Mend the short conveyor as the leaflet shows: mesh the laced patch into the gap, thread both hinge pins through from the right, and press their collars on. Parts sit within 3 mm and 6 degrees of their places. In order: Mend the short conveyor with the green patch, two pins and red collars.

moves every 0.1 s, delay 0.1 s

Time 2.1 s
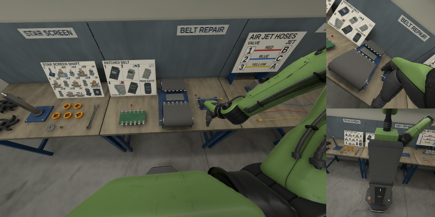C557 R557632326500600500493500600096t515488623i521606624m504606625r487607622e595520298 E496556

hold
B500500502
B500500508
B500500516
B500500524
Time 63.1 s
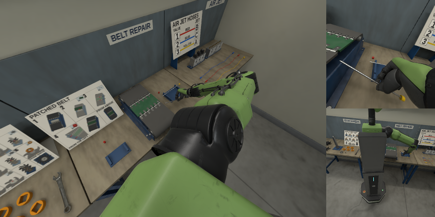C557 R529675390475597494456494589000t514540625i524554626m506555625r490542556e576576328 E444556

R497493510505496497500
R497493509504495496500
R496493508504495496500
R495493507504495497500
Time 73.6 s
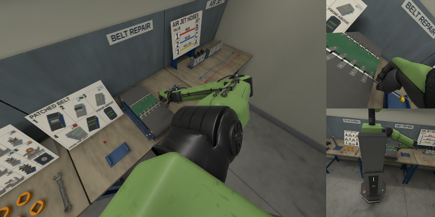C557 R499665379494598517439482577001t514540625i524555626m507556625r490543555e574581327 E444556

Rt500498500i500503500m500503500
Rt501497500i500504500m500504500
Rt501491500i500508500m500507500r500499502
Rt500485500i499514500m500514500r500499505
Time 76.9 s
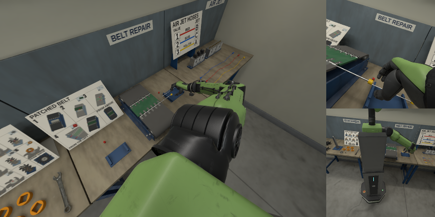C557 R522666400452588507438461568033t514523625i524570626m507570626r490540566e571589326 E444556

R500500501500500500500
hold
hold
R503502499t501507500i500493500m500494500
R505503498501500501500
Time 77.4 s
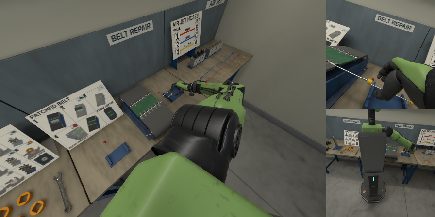C557 R522666400452588508439461568032t514523625i524570626m507570626r490540566e571590325 E444556

R502503498t500507499i500492499m500494499
R499501499500500500500t500506499i500492499m500494499
R497500498499500499500m500495500
R496500497498499499500t500503500i500495500m500496500
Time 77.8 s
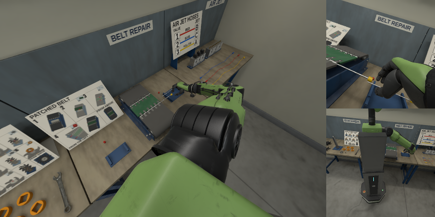C557 R523667400452587508439460568013t515532624i524559625m507561625r490540566e571590325 E444556

R496499496498499498500t500503500i500495500m500495500
R496499497498500498500t500503500i500495500m500495500
R494499496498500498500t500504500i499495500m500495500
R494499494498500498500t500504500m500495500
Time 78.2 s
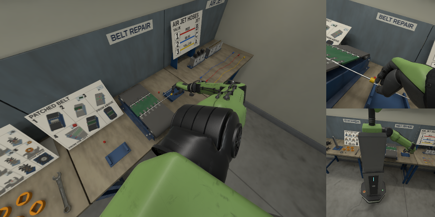C557 R521666398454589505437464569004t515536624i524553625m507555625r490540566e572587326 E444556

R494499494498500498500t500504500i500498500m499496500
R494499494497500498500t500504500
R494499494497500498500t500504500
R494499494497499498500t500502499i499498499m500499499
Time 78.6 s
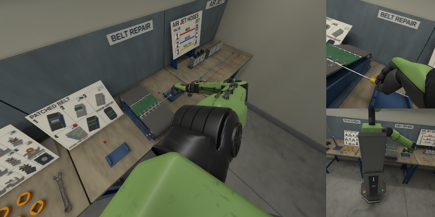C557 R519666396456590502437468570000t515540624i524551626m506551625r490540566e573586326 E444556

R494499494498499498500t500506497i499496498m500496498r500500499
R493499495498500498500t501511495i498494497m500494497r500500497
R492499495498500498500t501513495i498493497m500493497
R492499494498500498500i498494498r500500497
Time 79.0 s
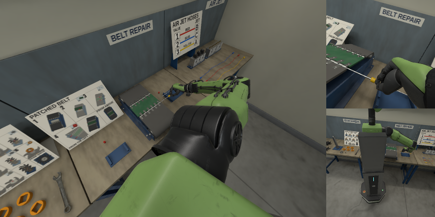C557 R516666393459591499435472571000t515542623i524550625m506549624r490540565e573583327 E444556

R494499494r500500497
R495499496499500499500r500500497
R497500497t501512496r500500497
Rr500501497
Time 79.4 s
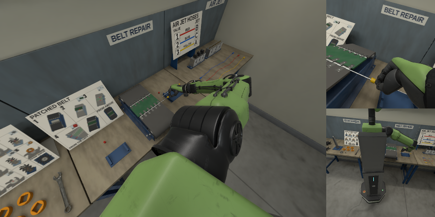C557 R513666391461592497435475572000t515542623i523549625m507549624r490540560e574581328 E444556

hold
Rr500501498
Rr500501498
R498499500500499500500
R497499499r500501499
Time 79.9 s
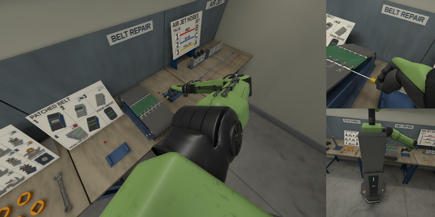C557 R513666391461592497435475572000t515542624i523550625m507549625r490542556e574581328 E444556

R495500497
R494500495499500499500
R494500494
R493499494499500499500
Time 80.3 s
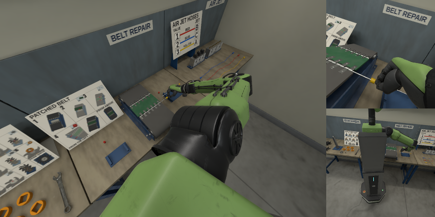C557 R511666389462592496434476571000t515542624i523550625m507549625r490543556e574580328 E444556

R493499494499500499500
R494499495499500499500
R493499494
R493500493499500499500
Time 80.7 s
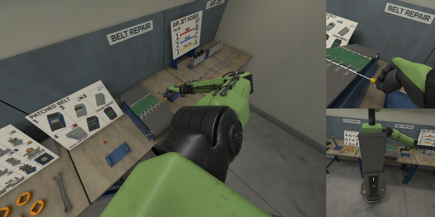C557 R508666387463593494434478572000t515542624i523550625m507549625r490543556e574579329 E444556

R493500493
R493500493
R493500493
R494500494499500500500
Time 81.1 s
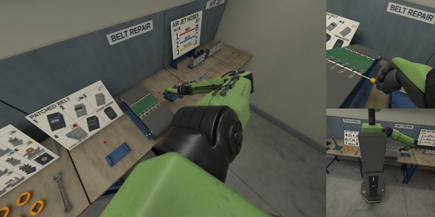C557 R505666384464593493434479572000t515542624i523550625m507549625r490543556e574578329 E444556

R495499495
R496499497
R497499498
hold
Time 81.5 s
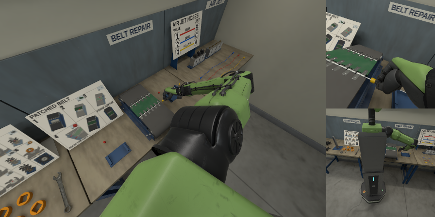C557 R503666382464593493434480572000t515542624i523550625m507549625r490543556e574578329 E444556

hold
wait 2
R499500499
R497500498
R497500497
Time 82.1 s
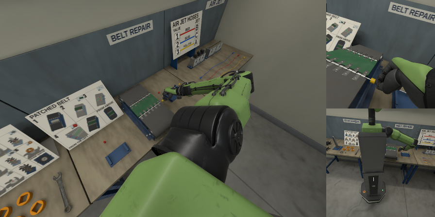C557 R503666382464593493434480572000t515542624i523550625m507549625r490543556e574578329 E444556

R497500497
R497500497
R497500497
R498500497
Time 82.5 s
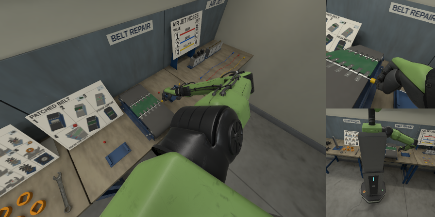C557 R502666381464593493434480572000t515542624i523550625m507549625r490543556e574578329 E444556

R498500498
hold
hold
hold
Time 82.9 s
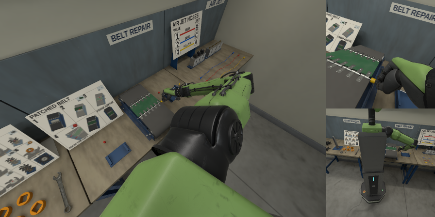C557 R501666380464593493434480572000t515542624i523550625m507549625r490543556e574578329 E444556

hold
R499500499
hold
R499499499
R498499499
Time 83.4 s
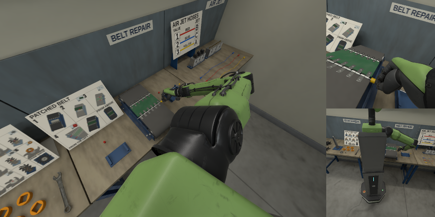C557 R501666380464593493434480572000t515542624i523550625m507549625r490543556e574578329 E444556

hold
R499500499
hold
hold
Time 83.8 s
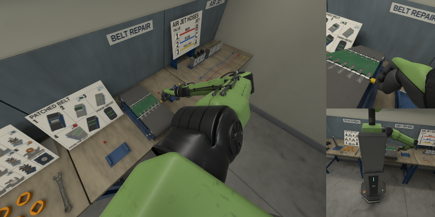C557 R500666380464593493434480572000t515542624i523549625m507549625r490543556e574578329 E444556

hold
R505498504499499499500t501510496i499496498m499497498r500500501
R509495510t500499499i501505500m499506500r500499504
R511491520501499498500t500486501i501515501m500516501r500499505
R510487527502500497500t500482501i501517500m501515500r500497507
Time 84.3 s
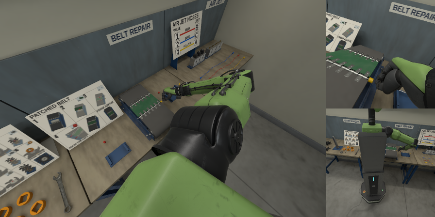C557 R503664383465593492433481571000t515542623i524553625m506553624r490542558e573575331 E444556

R509484530503500497500i500514500m500514501r500498507
R508483530504500497500
R506485524504500497500
R503492513
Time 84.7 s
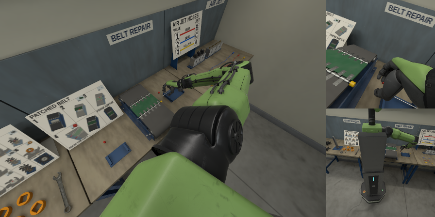C557 R507658394469595496432481571028t515525624i524569625m507569625r490540566e570570335 E444556

hold
hold
hold
R500501500
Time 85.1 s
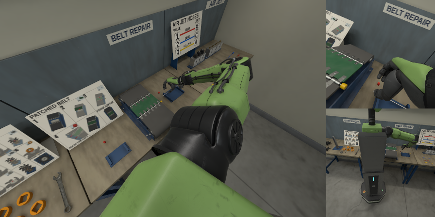C557 R508656398470595498432480570030t515524624i524569625m506570626r490540566e569569336 E444556

R500505500e500506500
R500511500e500511500
R500517500e500517500
R499521500e500522499
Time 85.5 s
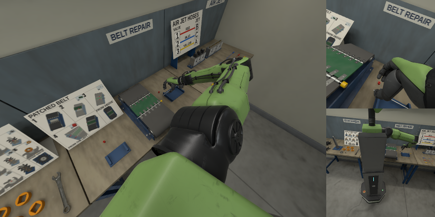C557 R508656398470595497432480570030t515524624i524569625m506570626r490540566e569569336 E444556

R499526500e501526498
R499528500e502528497
R500527501e502526498
R499524502e500523499
